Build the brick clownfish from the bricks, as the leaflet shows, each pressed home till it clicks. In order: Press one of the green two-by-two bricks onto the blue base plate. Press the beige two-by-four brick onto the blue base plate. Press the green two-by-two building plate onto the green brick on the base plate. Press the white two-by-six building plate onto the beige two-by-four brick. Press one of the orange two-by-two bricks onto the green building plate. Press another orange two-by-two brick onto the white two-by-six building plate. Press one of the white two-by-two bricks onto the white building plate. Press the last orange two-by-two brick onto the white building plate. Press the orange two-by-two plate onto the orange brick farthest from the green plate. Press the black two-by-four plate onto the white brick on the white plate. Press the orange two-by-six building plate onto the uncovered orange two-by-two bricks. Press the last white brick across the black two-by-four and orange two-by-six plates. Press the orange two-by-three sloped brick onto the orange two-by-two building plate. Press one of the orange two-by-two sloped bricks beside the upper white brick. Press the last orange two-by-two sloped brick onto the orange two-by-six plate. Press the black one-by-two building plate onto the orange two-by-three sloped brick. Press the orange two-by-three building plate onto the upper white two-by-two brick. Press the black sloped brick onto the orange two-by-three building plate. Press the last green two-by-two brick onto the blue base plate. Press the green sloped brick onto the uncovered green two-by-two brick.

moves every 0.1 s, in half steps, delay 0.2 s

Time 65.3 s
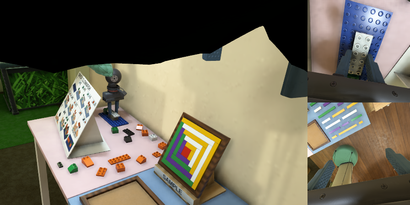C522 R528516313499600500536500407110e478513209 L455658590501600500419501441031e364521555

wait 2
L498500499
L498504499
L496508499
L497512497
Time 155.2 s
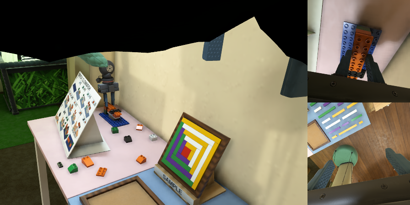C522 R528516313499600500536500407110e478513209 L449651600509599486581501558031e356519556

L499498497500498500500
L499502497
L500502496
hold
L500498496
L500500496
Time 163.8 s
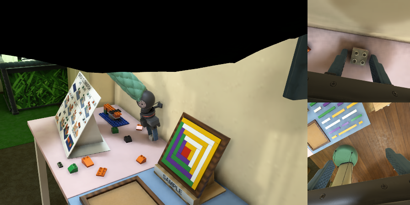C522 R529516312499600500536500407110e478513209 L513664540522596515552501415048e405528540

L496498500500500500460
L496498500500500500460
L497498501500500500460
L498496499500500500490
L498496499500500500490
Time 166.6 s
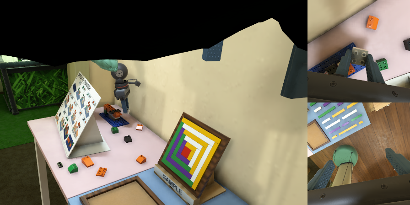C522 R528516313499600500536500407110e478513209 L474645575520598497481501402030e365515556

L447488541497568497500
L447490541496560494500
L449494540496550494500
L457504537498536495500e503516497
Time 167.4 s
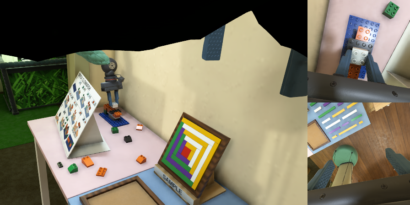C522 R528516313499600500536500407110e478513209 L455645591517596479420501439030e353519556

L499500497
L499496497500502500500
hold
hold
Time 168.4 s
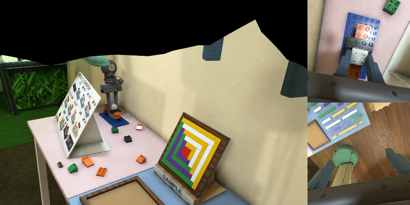C522 R528516313499600500536500407110e478513209 L455648591516596479420501441030e354521556

L502498494
L505502493
L503504493
L500504496
hold
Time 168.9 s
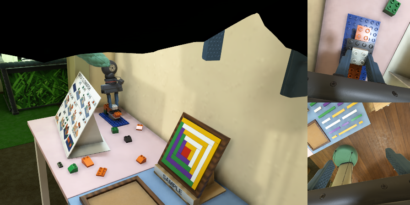C522 R528516313499600500536500407110e478513209 L456648590516596479419501441030e354521556

L498498499
hold
hold
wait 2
L499500497
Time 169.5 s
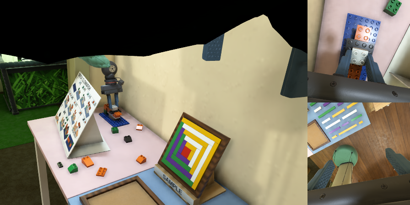C522 R528516313499600500536500407110e478513209 L456649590516596479420501441030e355522556

L500502496
L499506497
L499512497
L499514497
L499512497
hold
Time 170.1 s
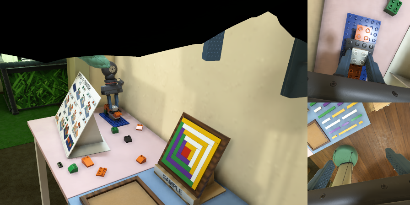C522 R528516313499600500536500407110e478513209 L456650590516596479420501441030e356522555

hold
L499506497
L499502497
hold
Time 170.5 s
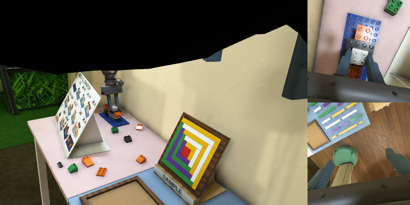C522 R528516312499600500536500407110e478513210 L456650590516596479420501441030e356523555

hold
hold
hold
L499496497
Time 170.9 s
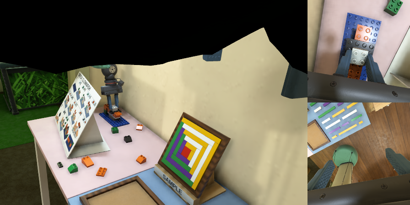C522 R528516313499600500536500407110e478513210 L456650590516596479420501441030e355523556

hold
hold
hold
hold
hold
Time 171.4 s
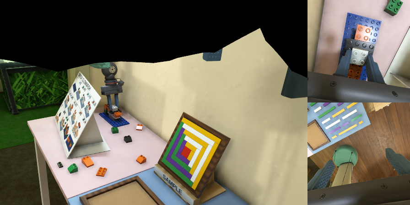C522 R528516313499600500536500407110e478513209 L456650590516596479420501441030e355522556

hold
hold
L499496497500500500514
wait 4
L499486497
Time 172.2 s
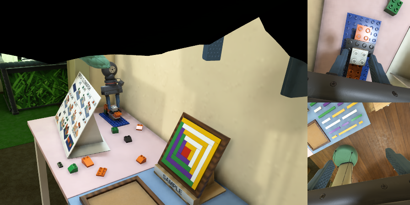C522 R528516313499600500536500407110e478513209 L456650590516596479420501441044e355522556

L499474497500500500503
L502460484
L509450463
L517446436502498501500
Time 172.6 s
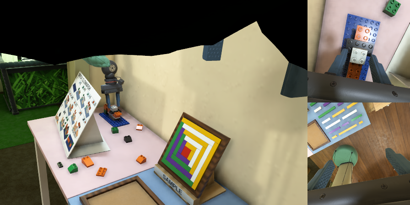C522 R528516313499600500536500407110e478513209 L456647590516596479420501441047e354521556

L524448415e499474504
L530454398504500501500e512476503
L532458392503500503500e519484501
L533460390503498503500e523488501
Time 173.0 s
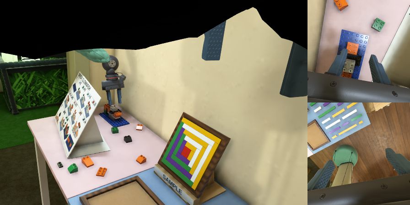C522 R528516313499600500536500407110e478513209 L459639579516597480420501440047e350516557

L529464395503498503500e526492500
L531464390503498503500e535490499
L531466390503498503500e542494497
L531468392503498503500e551494497
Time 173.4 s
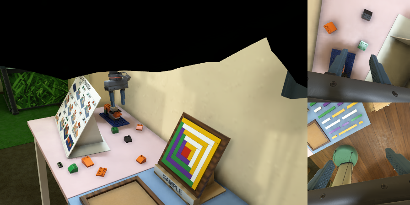C522 R529516313499600500536500407110e478513209 L467630554514598484421501439047e351512557

L533468391503498503500
L531470390504498506500
L533468386504498506500
L526468388505496504500e571494490
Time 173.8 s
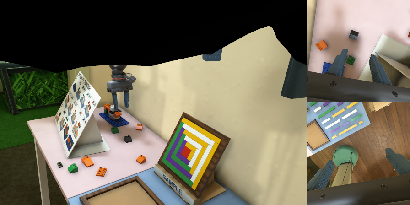C522 R528516313499600500536500407110e478513209 L474624532512598486422501438047e357509557

L518464386505496504500e566488490
L502460389505498504500e556490490
L482462394505498504500e542496491
L457466403505498504500e523492496
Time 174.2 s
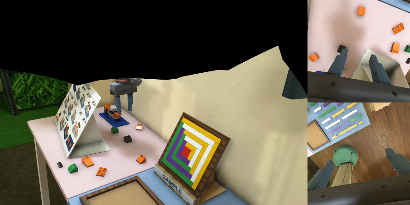C522 R529516313499600500536500407110e478513209 L479618509509599490423501436047e368507556

L432470417505498504500e502492501
L410480436505498504500e479496504
L400494453503498503500e465502505
L400530464502496505500
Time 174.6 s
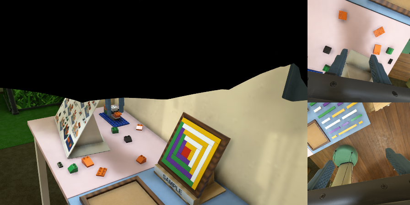C522 R529516312499600500537500407110e478513209 L472612492506600494424501435047e370505556

L415564475502498505500
L435588480503498503500
L450604486503498503500e525544491
L467608491503498503500e539546488
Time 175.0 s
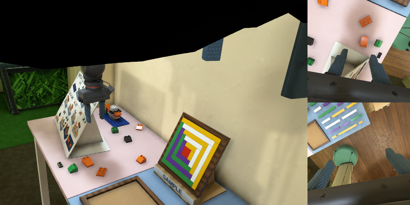C522 R528516312499600500536500407110e478513209 L451619483504600497425501433047e363508557

L479612494e547550484
L483608493502498501500
L490596498502500501500
L491576501502500501500
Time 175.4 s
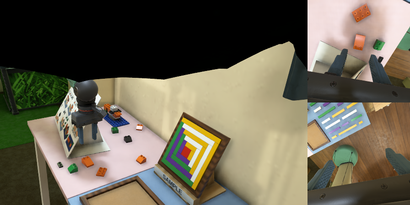C522 R529516312499600500536500407110e478513209 L446642481502600499426500432047e368517555

L496550500
L497526501
hold
hold
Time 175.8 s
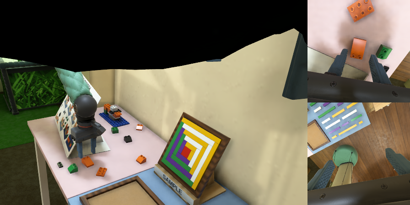C522 R529516312499600500536500407110e478513209 L444657481501600500426501432047e373526552

L498498499
hold
hold
L497500503
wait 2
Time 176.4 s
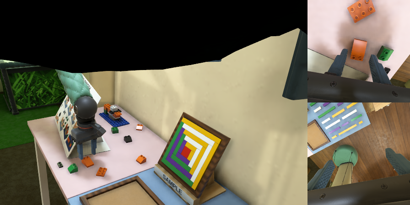C522 R529516312499600500536500407110e478513209 L445657481501600500426501432047e373526552

hold
L497508501
L497518501e519506495
L497528501
L499528502
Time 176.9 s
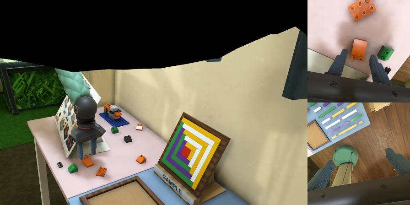C522 R529516312499600500536500407110e478513209 L445658481501600500426501432047e373527552

L497524501
L497514501
L497506501
hold
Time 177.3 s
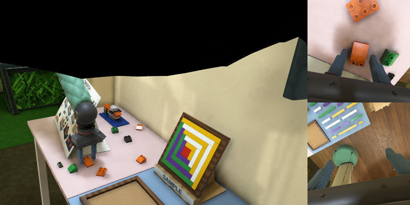C522 R529516312499600500536500407110e478513209 L444664482501600500426501432047e375529551

hold
L497498501500500500460
L497498501500500500460
L497498501500500500460
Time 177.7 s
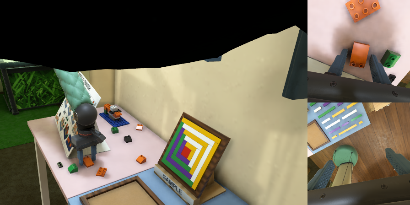C522 R529516312499600500536500407110e478513209 L444665482501600500426501432047e376530551

L498498499501500498490
L498498499501500498490
L497498501500500500490
L497498501
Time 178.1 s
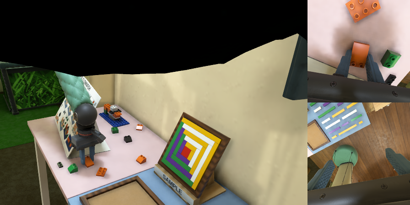C522 R529516312499600500536500407110e478513209 L444665482501600500426501432030e376530551

hold
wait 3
L497482501
L497462501
L499432502
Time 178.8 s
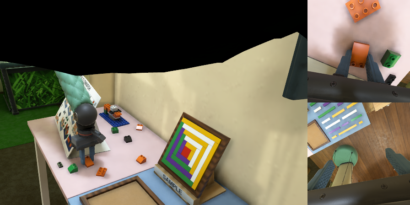C522 R529516312499600500536500407110e478513209 L444665482501600500426501432030e376530551

L501408503e484454513
L507392503e484448513
L512388503e487450510
L521388502e490454509
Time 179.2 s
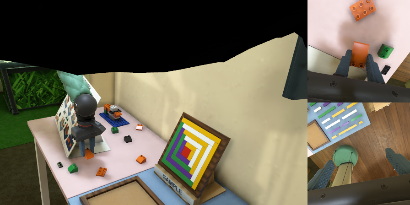C522 R529516312499600500536500407110e478513209 L445655482501600500427501432030e371524553

L531386504e497452507
L545396505e514460502
L561408509e531464497
L582438516e552472493
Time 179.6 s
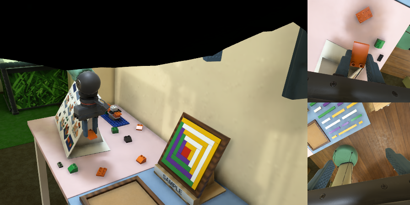C522 R529516312499600500536500407110e478513209 L448633482501600500426501432030e367513556

L595468525
L596496541
L588510559501502498500
L560522580e532504491
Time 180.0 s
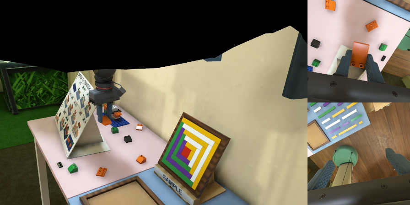C522 R529516312499600500536500407110e478513209 L465617486501600500426501432030e374507555

L534522598501502498500
L509522611501504498500
L491522613
L481522611501504498500e472508506
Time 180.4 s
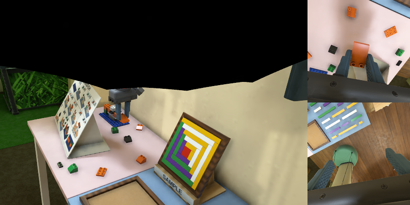C522 R529516312499600500537500407110e478513209 L479620501501600500426501433030e379507553

L477524611500504500500e472504506
L472522612500504500500e474506505
L469522610500504500500e477508504
L468520606503504499500
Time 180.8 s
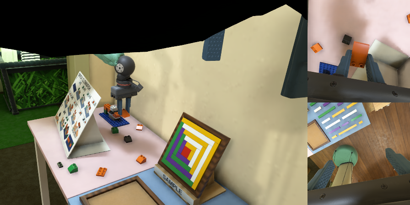C522 R528516312499600500536500407110e478513209 L477625524501600500424501436030e370508555

L468522606503504499500
L470522607500504500500
L471524609500504500500e498514499
L472526607500504500500e505514498
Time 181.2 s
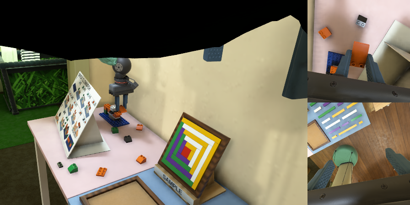C522 R529516313499600500536500407110e478512209 L471631546501600500422501438030e363509556

L473526604503504499500e510516497
L473528595e514522497
L475532583e521526496
L482538555500502500500e525528493
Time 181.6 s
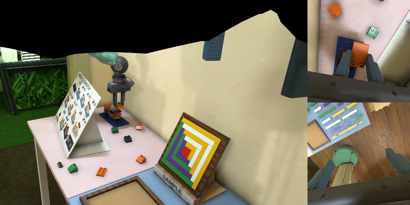C522 R528516313499600500536500407110e478512209 L465636569501600500420501440030e360511557

L490540530e532528491
L496534509e533526492
L499522502
L499510497
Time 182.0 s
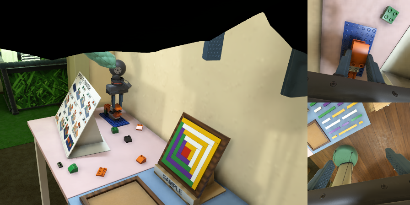C522 R528516313499600500536500407110e478513209 L461645582501600499419501441030e361516556

hold
hold
hold
hold
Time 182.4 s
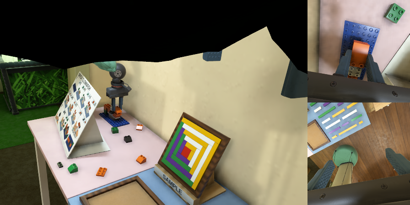C522 R529516313499600500536500407110e478513209 L462648582501600500419501441030e363517556

L501494498
hold
L499494497
hold
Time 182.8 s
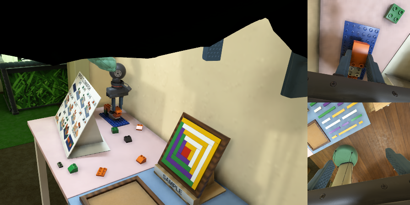C522 R528516313499600500536500407110e478513209 L462648582501600500419501441030e363517556

hold
L499496497
L498498499
L500502500500498500500
L499504502
hold
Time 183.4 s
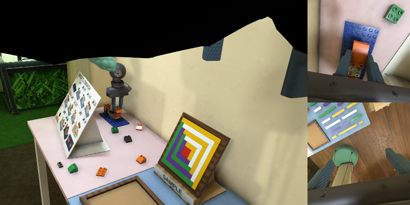C522 R528516313499600500536500407110e478513209 L462648582501600500419501441030e363517556

L496500500
L496500499
L498500499
hold
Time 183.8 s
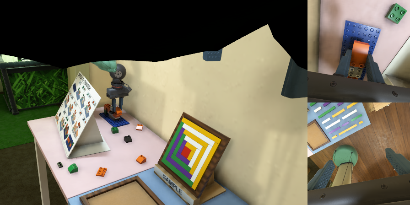C522 R529516313499600500536500407110e478513209 L462649583501600500420501440030e363518555

L499498497
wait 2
L496496499
L496494499
hold
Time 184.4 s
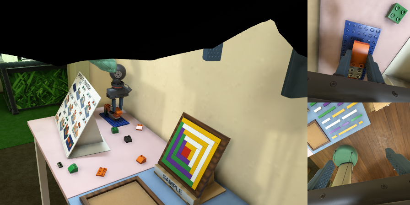C522 R528516313499600500536500407110e478513209 L462650583501600500420501440030e364518555

hold
L498498499
L498502499
hold
